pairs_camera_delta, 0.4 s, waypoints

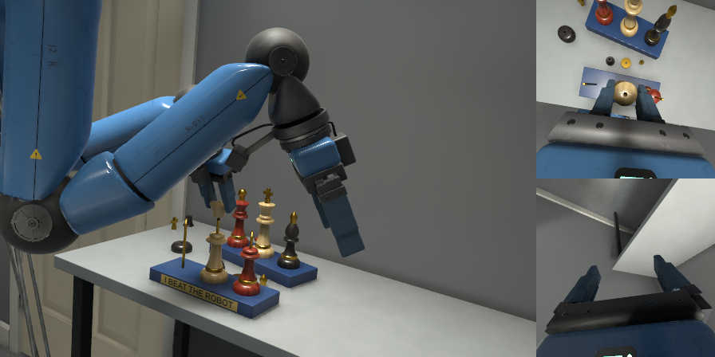R 91 64 686, 36 90 25, -10 -23 97, 94. L -97 49 1108, 16 81 57, 85 18 -49, 38. Base. Camera 467, 10 -98 -19

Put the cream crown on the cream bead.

R: position x=+0 y=+0 z=+0 | L: position x=+0 y=+2 z=+0 grip=-9 | base forward=+0 left=+0 turn_left=+0.0
